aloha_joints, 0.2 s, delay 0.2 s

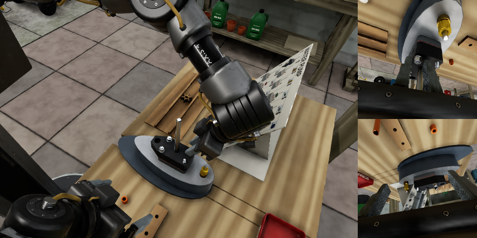R joints 60 22 -59 117 -81 -24 95, 466 -7 992, 17 56 -81, -96 29 0, 110. L joints 96 1 -141 52 -75 55 -49, 552 199 948, -47 1 -88, -3 -100 0, 22. Torso joints 798. Base. Camera 602 -128 1468, -18 61 -77, 94 34 5
[1.674, 0.022, -2.453, 0.906, -1.303, 0.965, -0.856, 0.20, 1.055, 0.380, -1.029, 2.036, -1.421, -0.419, 1.662, 1.00, 0.798, 0.000, 0.000, 0.000]

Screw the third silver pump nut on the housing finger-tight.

[1.653, 0.163, -2.275, 0.969, -1.284, 0.884, -0.531, 0.20, 1.052, 0.380, -1.030, 2.034, -1.419, -0.421, 1.657, 1.00, 0.800, 0.000, 0.000, 0.000]
